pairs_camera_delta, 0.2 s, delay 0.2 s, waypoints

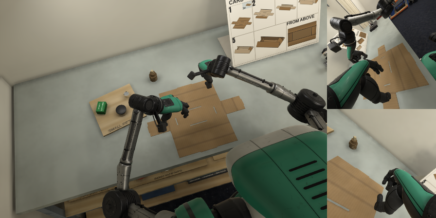R 174 -118 1215, 10 54 83, -28 -79 55, 18, tips 16 24 106, 17 70 108, 6 44 74, -10 40 66, -21 39 60. L 44 38 1102, 9 48 87, -87 46 -17, 65, tips 15 -7 124, 24 -87 125, 6 -87 125, -10 -40 66, -21 -40 60. Base. Camera 1082, -10 -49 -87

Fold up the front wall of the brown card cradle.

R: position x=-57 y=+3 z=+44 rotation rx=+1.4 ry=-1.0 rz=-1.4 grip=+1 index index_x=+0 index_y=+0 index_z=+0 middle middle_x=+0 middle_y=+0 middle_z=+0 ring ring_x=+0 ring_y=-1 ring_z=+0 little little_x=+1 little_y=+0 little_z=+0 | L: position x=+24 y=+18 z=+42 rotation rx=+1.1 ry=+5.7 rz=+10.2 thumb thumb_x=+0 thumb_y=+1 thumb_z=+0 index index_x=+0 index_y=+0 index_z=+0 middle middle_x=+0 middle_y=+0 middle_z=+0 ring ring_x=+0 ring_y=+0 ring_z=-1 little little_x=+1 little_y=+0 little_z=-1 | base forward=+0 left=+0 turn_left=+0.0
